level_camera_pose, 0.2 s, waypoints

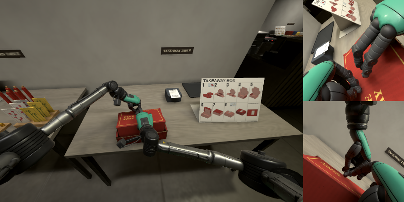R -57 457 377, -12 85 51, -18 -53 83, 88, tips 15 -5 124, 24 98 126, 7 98 125, -10 40 66, -21 39 60. L -95 465 464, 0 100 0, -94 0 -35, 0, tips 15 -54 119, 24 -51 123, 5 -43 118, -10 -40 66, -21 -39 59. Base. Head -5 35. Camera 1366, 0 63 78, 100 -1 0
R486614344488585551482447583088t500500500i500500500m500500500r500500500l500500500 L476616366500600500406500465000t500500500i500500500m500500500r500500500l500500500 B500500500 E500500

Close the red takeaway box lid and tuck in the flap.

R486613342488585551483447583083t500505501 L476618366500600500406500465004t499516505i500494503m501486507 B501500500 E501500
